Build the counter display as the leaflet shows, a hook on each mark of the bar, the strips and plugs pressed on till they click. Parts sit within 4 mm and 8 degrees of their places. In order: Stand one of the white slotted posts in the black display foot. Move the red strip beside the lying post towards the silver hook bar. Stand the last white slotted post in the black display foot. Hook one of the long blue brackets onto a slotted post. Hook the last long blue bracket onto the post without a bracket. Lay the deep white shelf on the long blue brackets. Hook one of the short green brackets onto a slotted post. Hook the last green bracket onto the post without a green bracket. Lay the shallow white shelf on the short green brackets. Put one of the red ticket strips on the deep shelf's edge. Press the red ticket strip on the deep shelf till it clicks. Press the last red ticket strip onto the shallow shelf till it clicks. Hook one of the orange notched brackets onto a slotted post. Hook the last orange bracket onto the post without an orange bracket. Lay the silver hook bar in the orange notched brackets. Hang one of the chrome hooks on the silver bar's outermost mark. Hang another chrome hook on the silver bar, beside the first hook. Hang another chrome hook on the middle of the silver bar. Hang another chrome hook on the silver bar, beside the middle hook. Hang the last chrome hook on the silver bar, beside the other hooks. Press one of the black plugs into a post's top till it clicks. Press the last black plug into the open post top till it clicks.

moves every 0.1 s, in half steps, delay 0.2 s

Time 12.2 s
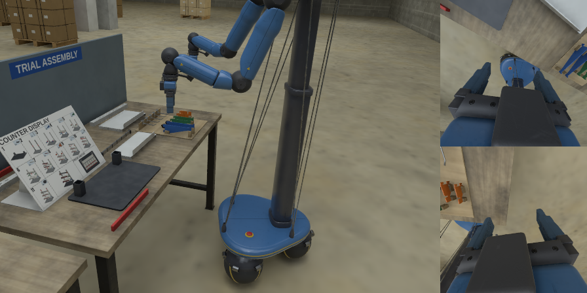C525 R462641824500600500493500600094e518587766 L452633628500600500493500600094e529596624

hold
R501484506499502504500
R500462516498506512500
R500440528499508520500
R504426535499510524500
R504428533499510522500
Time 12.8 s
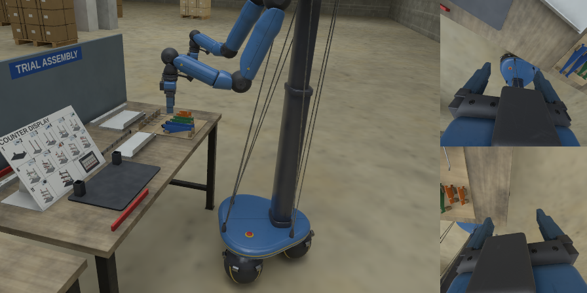C525 R462636826494600499496500600094e519587767 L452633628500600500493500600094e529596624

R503444525498508516500
R500466514499506510500
R499486506499502504500
R500498500
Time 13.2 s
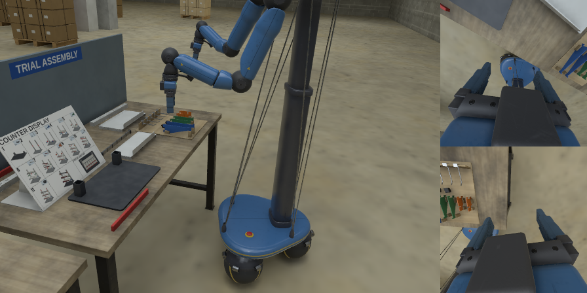C525 R463622833479598500502501600094e521587771 L452633628500600500493500600094e529596624

hold
hold
B501499503
B502496512
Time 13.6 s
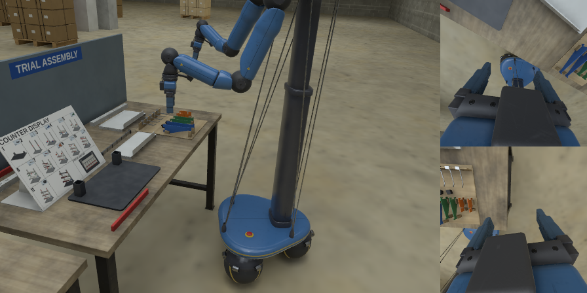C525 R463621833479598500503501600094e521586771 L452633628500600500493500600094e529596624

B505492524
B508488536
B510485547
B512483556
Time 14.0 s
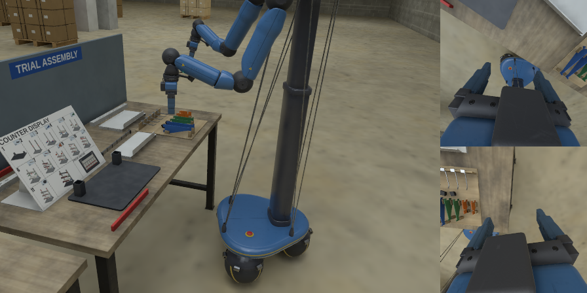C525 R454621829478598499498501600094e517586771 L454633623500600500488500599094e529596624

B514481563
B515478569
B516477574
B517477576
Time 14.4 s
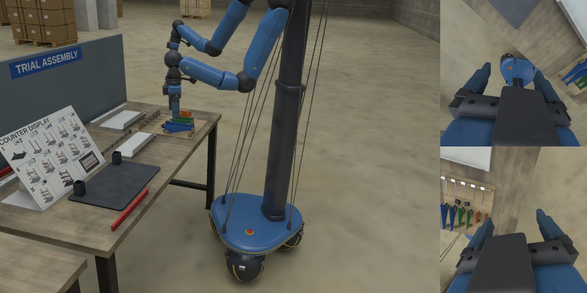C525 R417621810480598494477501597094e490586765 L460633608500600500468500595094e534596625

B517477576
B516477574
B515479570
B514481564
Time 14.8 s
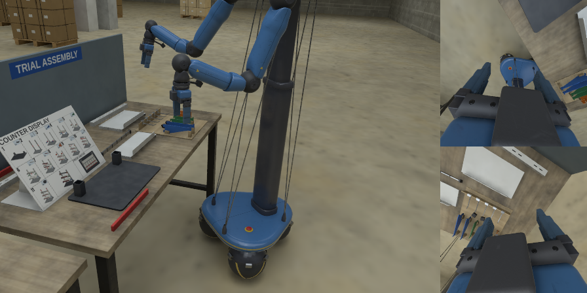C525 R387621783481598490458501591094e470586756 L469633595500600500449500586094e538596625

B512483556
B510485547
B507488536
B505492525
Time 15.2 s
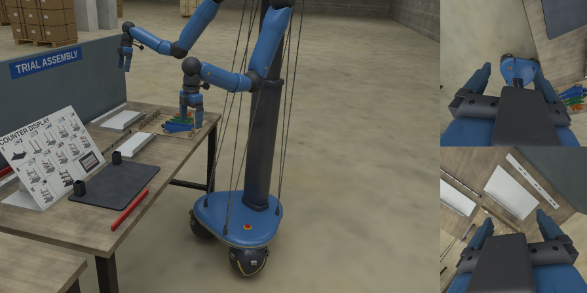C525 R364621754484598487442501581094e450586741 L479633584500600500434500575094e542596627

B502496513
hold
L504498501
hold
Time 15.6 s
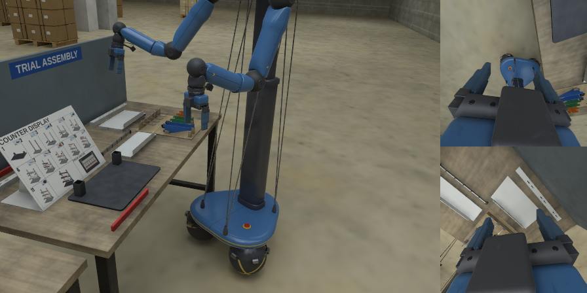C525 R357621743484598486437501577094e442586735 L483633581500600500429500571094e544596628

hold
hold
hold
R500502500 L500502500
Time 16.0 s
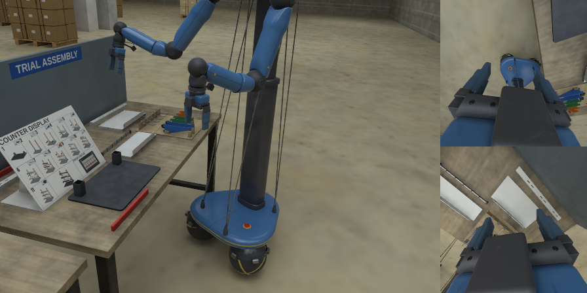C525 R358621743484598486437501577094e442586735 L484633581500600500429500571094e544596628

R502508500e500510500 L502508500e500510500
R502518500e500520500 L502518500e500520500
R500528500e500530500 L500528500e500530500
R500536500e500536500 L500536500e500536500
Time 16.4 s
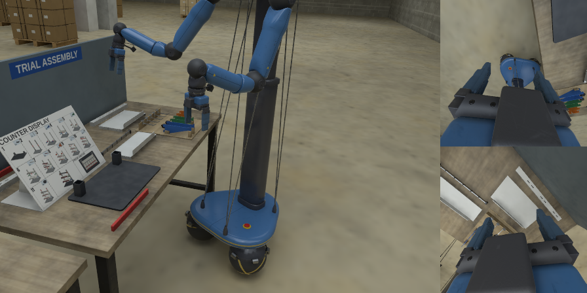C525 R358623743484598486437501577094e442587735 L484634581500600500429500571094e544597628

R500544500e502540500 L500544500e502540500
R500548500e502542500 L500548500e502540502
R500546500e502542500 L500546500e502540500
R500540500e500540500 L500542500e500540500
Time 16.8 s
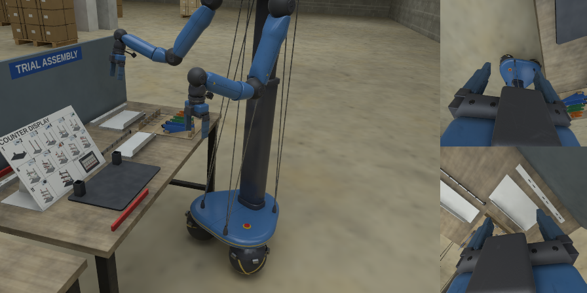C525 R358632743484598486437501577094e443595735 L484643581500600500429500571094e544605629

R500538500e500540500 L500540500e500540500
R500540500e500540500 L500540500e500540500
R500538500e500540500 L500538500e500540500
R500538500e500540500 L500538500e500540500
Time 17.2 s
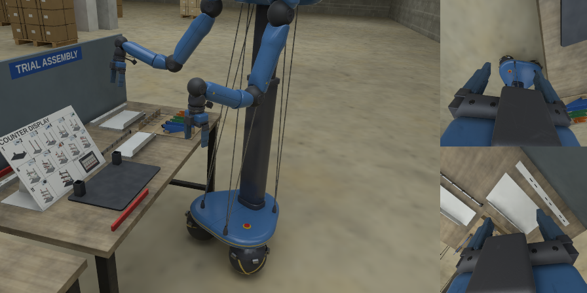C525 R358641743484598486437501577094e443604735 L484653581500600500429500571094e544614629

R500538500e500540500 L502538500e500540500
R500540500e500540500 L502540500e500540500
R502538500e500540500 L500538500e500540500
R502540500e500540500 L500540500e500540500
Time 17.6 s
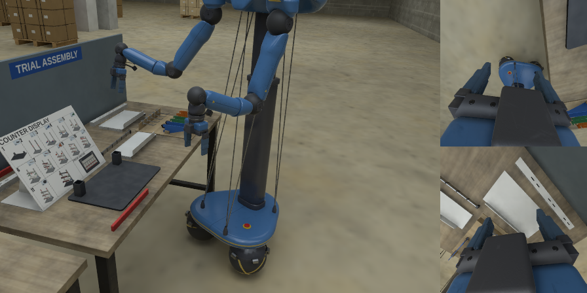C525 R358651743484598486437501577094e443615735 L484663581500600500429500571094e544625629

R500538500e500540500 L500538500e500540500
R500540500e500540500 L500540500e500540500
R500538500e500540500 L500538500e500540500
R500538500e500540500 L500538500e500540500
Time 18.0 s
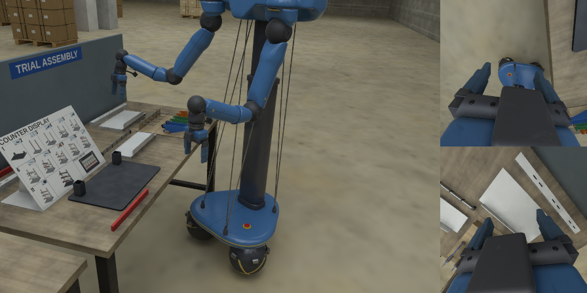C525 R358659743484598486437501577094e443621735 L484670581500600500429500571094e544631629

R500536500e500540500 L500538500e500540500
R500540500e500540500 L500540500e500540500
R500540500e500540500 L502540500e500540500
R500538500e500540500 L502538500e500540500
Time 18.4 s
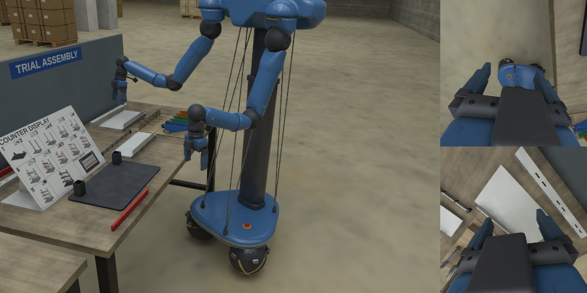C525 R358667743484598486437501577094e443630735 L484679581500600500429500571094e544640629

R500540502e500540500 L500538500e500540500
R500540502e500540500 L500540500e500540500
R502536500e500540500 L500536502e500540500
R502526500e498538500 L500528502e498540498
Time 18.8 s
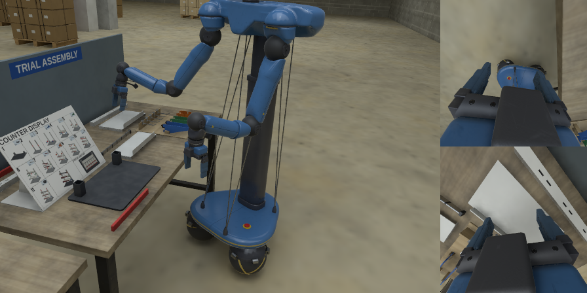C525 R358677743484598486437501577094e443639735 L484688581500600500429500571094e544649629

R500516500e498528500 L500516500e498528498
R500506500 L500506500
hold
hold
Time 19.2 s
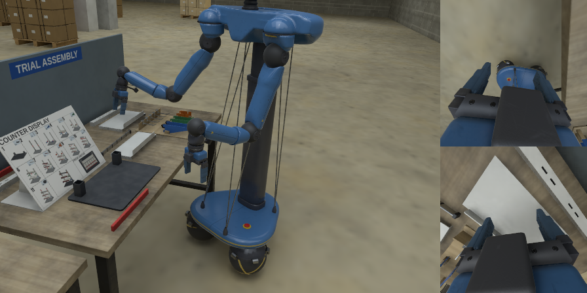C525 R358682743484598486437501577094e442647735 L484693581500600500429500571094e544657628

L502502500
R500502500
hold
R499490510497502506500
R495476522492506513500
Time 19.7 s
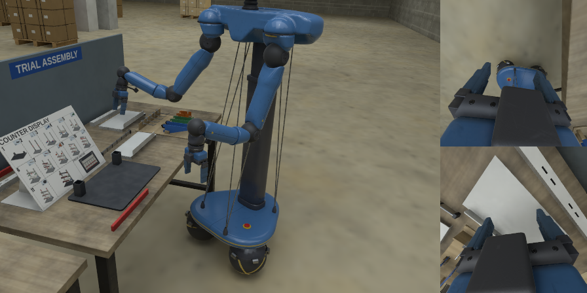C525 R358682743484598486437501577094e442647735 L484693581500600500429500571094e544657629

R494464531488508519500 L500500500
R493456539485510524500
R490452543483510526500
R490452543483510526500
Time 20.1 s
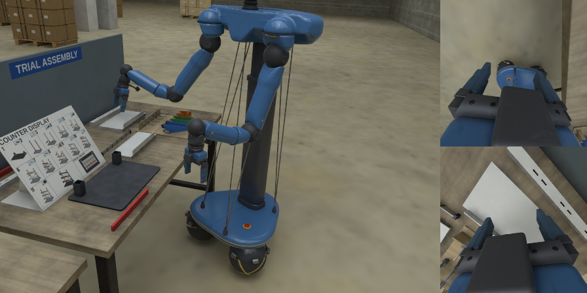C525 R357677747475595481440500580094e444648737 L484694581500600500429500571094e544657628

R488450545483512526500
R490452543483512524500
R491462535487508521500
R493474523492506517500
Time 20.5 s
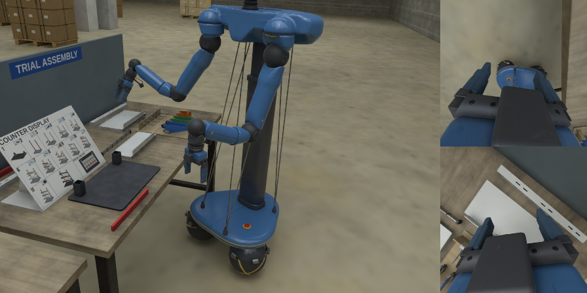C525 R355666757455585472447499585094e448649743 L484694581500600500429500571094e544657628

R496486512495504509500
R499494504
hold
hold
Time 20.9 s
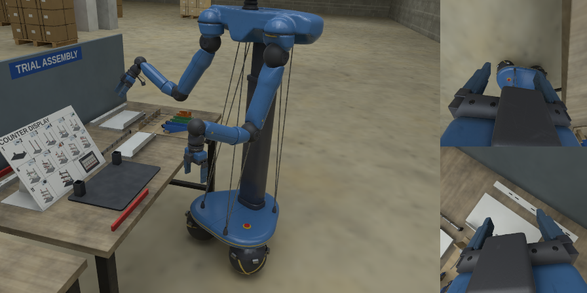C525 R353660763444577469451500587094e450649746 L484693581500600500429500571094e544657628

R498504502494510497460
R494508501491520493460
R492510501487526490460
R492510501485530488500
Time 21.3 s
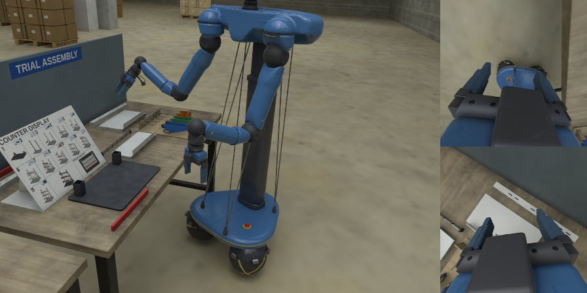C525 R353660763444577470456503590094e450649746 L484694581500600500429500571094e544657628

R492510501485532488500
R492510499485534488460
R492510501485534488472
R492510501485532488500
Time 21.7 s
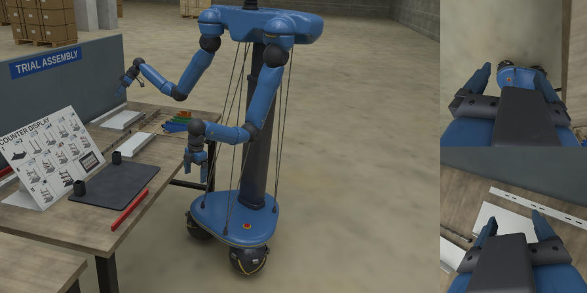C525 R351663763444579474478516596061e449649745 L484694581500600500429500571094e544657628

R490510501485532488500
R490510501485532488500
R490510501485532488500
R492510501485532488500
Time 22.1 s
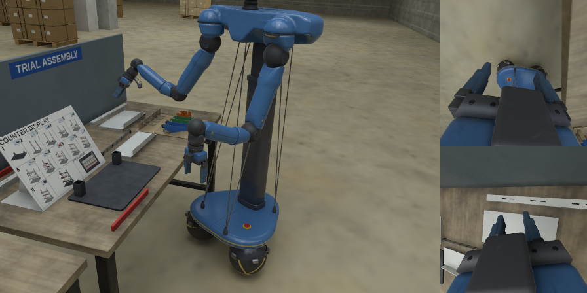C525 R349665764446581479502527596040e448649744 L484694581500600500429500571094e544657628

R492510501485532488500
R492510501485532488500
R492510499485532488500
R492510499485534488500
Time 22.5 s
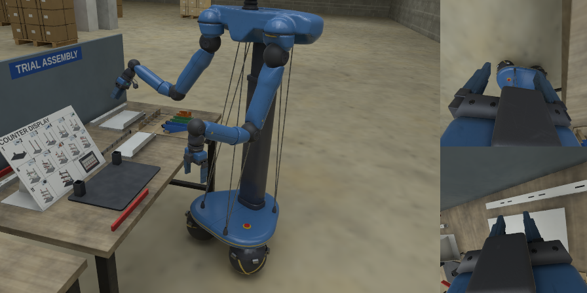C525 R347667764448584482528536589040e446647744 L484694581500600500429500571094e544657628

R492512499485534488500
R492510499485532488500
R492510499485532488500
R492510501485532490500
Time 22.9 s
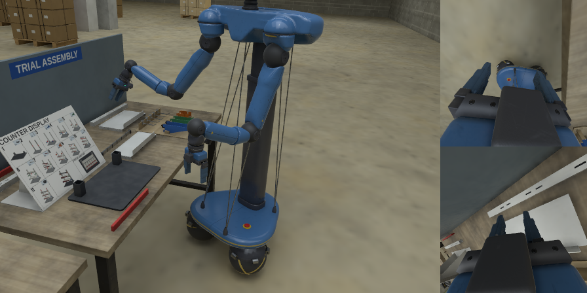C525 R345670764452587485552541574040e443646743 L484694581500600500429500571094e544657628

R494510501485532488500
R492510499485532488500
R492510497485532488500
R492510499485532488500
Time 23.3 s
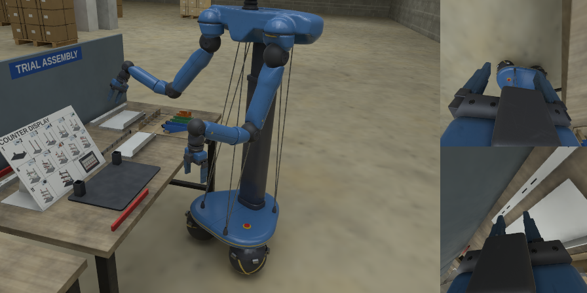C525 R344673764458590487575543551040e439643744 L484694581500600500429500571094e544657628

R492510499485532488500
R492510499485532488500
R492512499485532488500
R492510497485532488500
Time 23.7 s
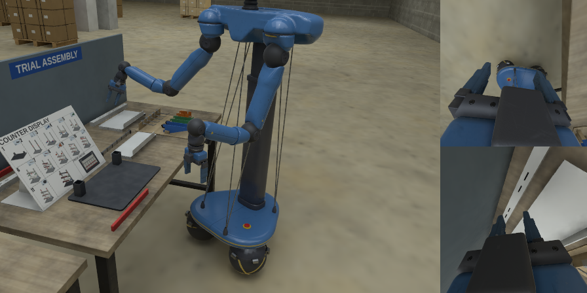C525 R342675763462591486587540529040e437641744 L484694581500600500429500571094e544657628

R490508497485532488500
R490510497485534488500
R490510497485534490500
R492510497485530490500
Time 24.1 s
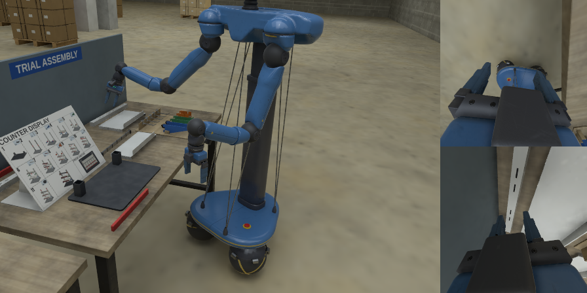C525 R340678763467593485594533502040e433638745 L484694581500600500429500571094e544657628

R494506499489524491500
R496504499493518493500
R498502500494510497500
R500498500498504500500
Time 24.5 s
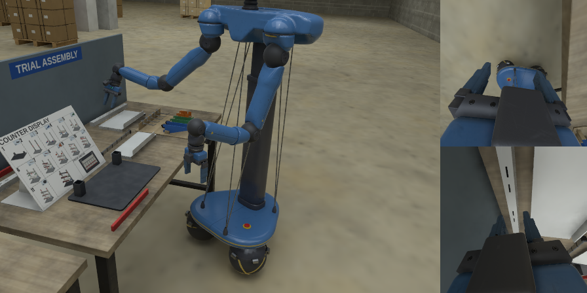C525 R338680762471594482594525477040e430634746 L484694581500600500429500571094e544657628

hold
hold
R495522505
R491542507
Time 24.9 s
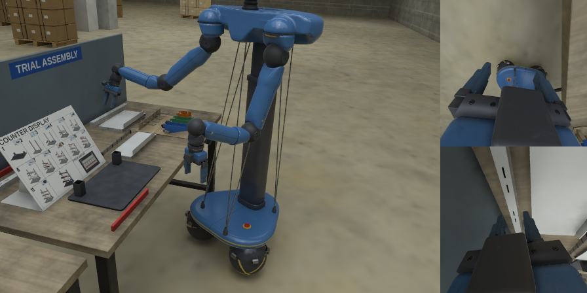C525 R338680762471594481593523472040e429634746 L484694581500600500429500571094e544657628

R491546505
R492542501
R492536497
R493528495
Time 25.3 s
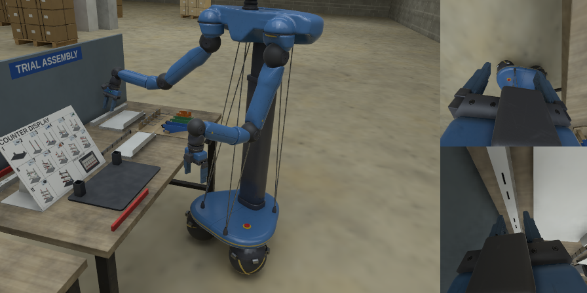C525 R337687763472594481593523472040e428633746 L484694581500600500429500571094e544657628

R493526495
R495526495
R496516498
hold
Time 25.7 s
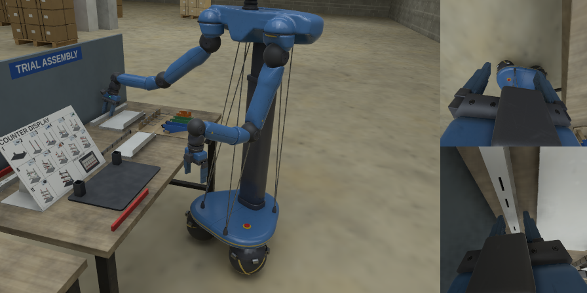C525 R335694762471594481593523472040e426630746 L484694581500600500429500571094e544657628

hold
hold
R500498500500500500460
hold
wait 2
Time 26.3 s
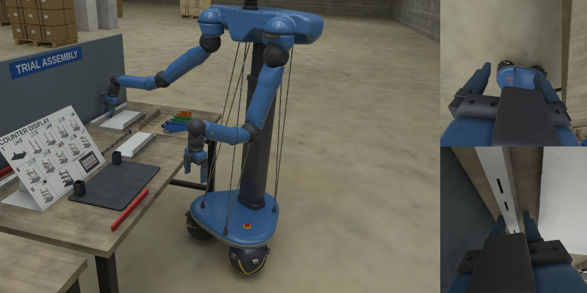C525 R334697762471594481593523472040e426630746 L484694581500600500429500571094e544657628

hold
R500504500
hold
hold
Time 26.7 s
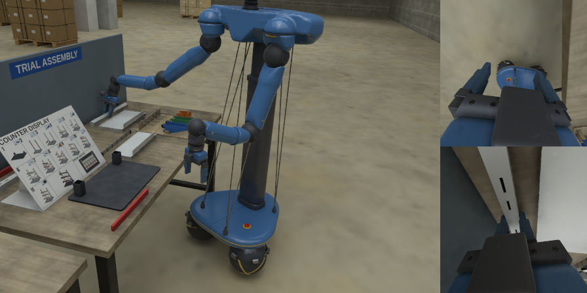C525 R335696761472594481593523472025e426630746 L484694581500600500429500571094e544657628

R502482498 L522502483496492503500
R507458495 L549502464491484507500
R513424490 L567504452489478509500
R521404478504494501500 L576504443487474510500
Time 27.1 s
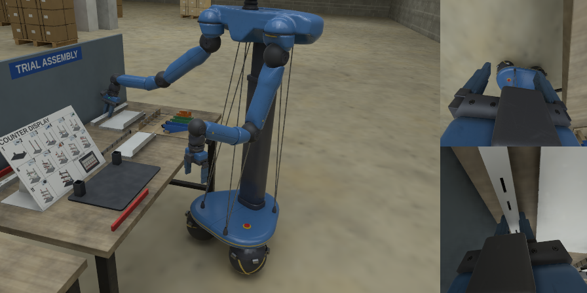C525 R335695761472594481593522472025e426631746 L486694579499600499428500569094e545658629

R515420447510484501500 L583504438485472510500
R507448416514476502500 L584506438485472510500
R505468400516472500500 L584508440485472510500
R505472398516472500500 L584508440485474510500
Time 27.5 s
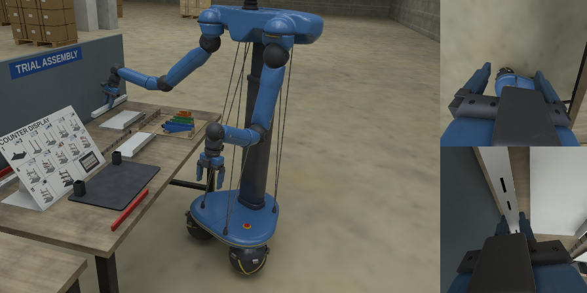C525 R338679756472594483595524478025e430635742 L501694568493599488416500554094e555660632

R509472398516474502500 L584506440485474510500
R515470397516476502500 L582506444487474508500
R517468397516476502500 L566506454489478507500
R517470397516476504500 L549504466491484505500
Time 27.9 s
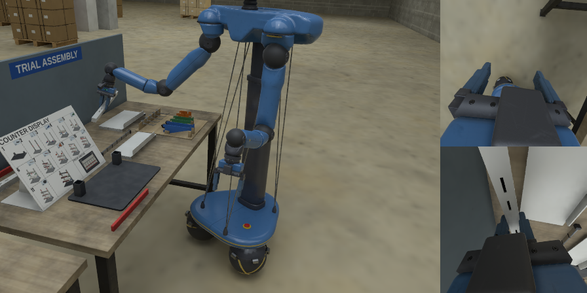C525 R339674733475596489597526501025e431638731 L520696554488596475407498536094e562662637

R517472397514478504500 L526502483494492503500
R519474400514480502500 L509500495
R521472402514480502500
R521472402514478504500
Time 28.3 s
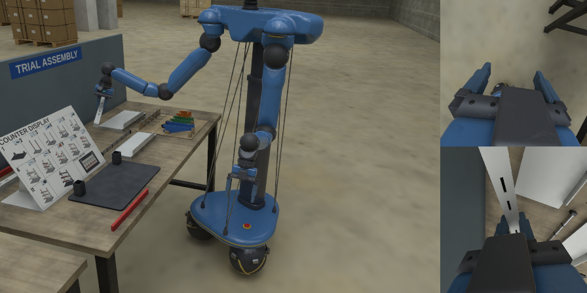C525 R343668711474596496594526520025e432640719 L531697547488594468403496525094e564662638

R522472404516478504500
R526472405516480504500
R529474403514482504500
R531476401514482504500
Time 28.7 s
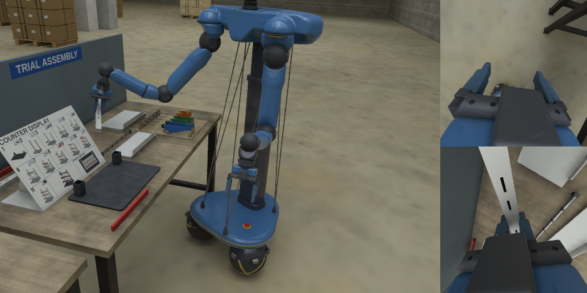C525 R347663689472596502589525538025e433639707 L531697547488594468403496525094e564662639

R533476399514480504500
R533474401514480504500
R534474404514482504500
R536474404513482506500
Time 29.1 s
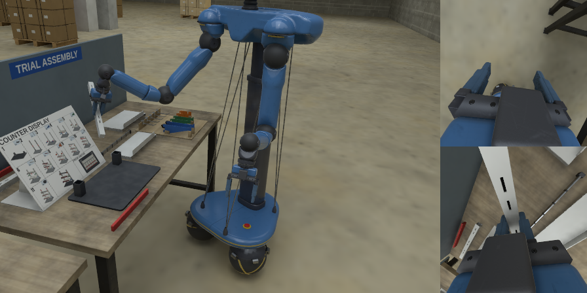C525 R354658667469595508582522553025e436637695 L531697547488594468403496525094e564662639

R540476406513480506500
R544476407513480506500
R550476408513482506500
R554478408511482505500
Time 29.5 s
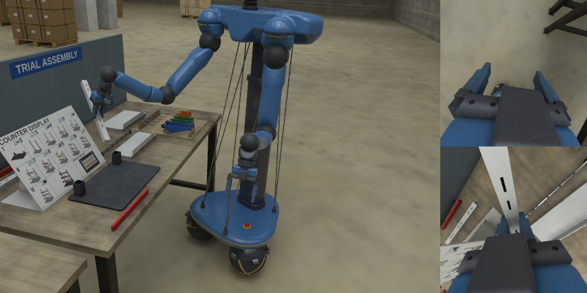C525 R361654646464592514572518567025e439633682 L531697547488594468403496525094e564662639

R554478410511480505500
R554476412513480506500
R557474415513482506500
R561474417511482505500
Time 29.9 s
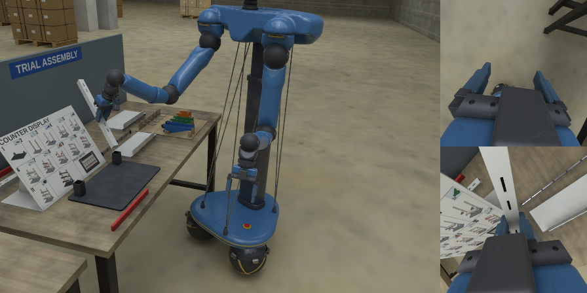C525 R372650626459590517561514578025e445629671 L531697547488594468403496525094e564662639

R566476422511480507500
R570478424511480507500
R574480427509480507500
R575482431509480505500
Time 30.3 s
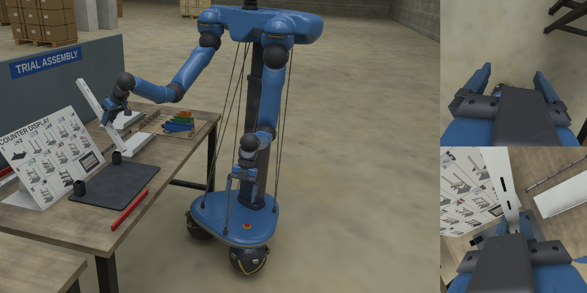C525 R385645607452586519549508587025e453623660 L531697547488594468403496525094e564662639

R579486435509480505500
R582486442509480507500
R572490455507482507500
R554492469505488505500
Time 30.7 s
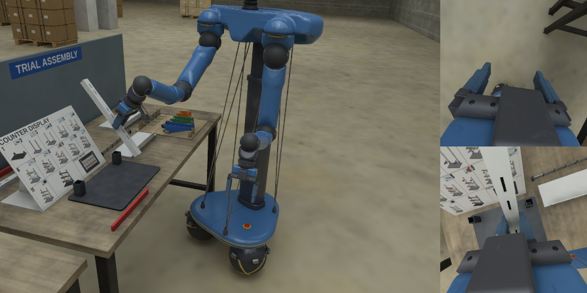C525 R402642592446582518535503594025e462618651 L531697547488594468403496525094e564662639

R528496485
R508496497
hold
hold
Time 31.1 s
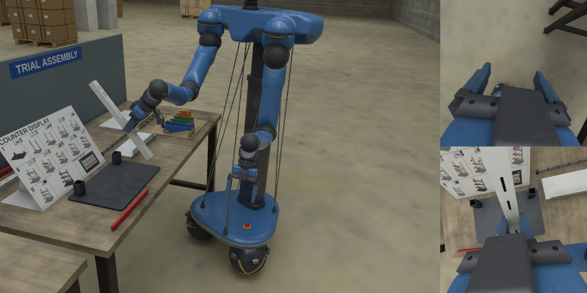C525 R414641584442580516526499597025e470617648 L531697547488594468403496525094e564662639

hold
hold
R504494502
R504494502 L502498500
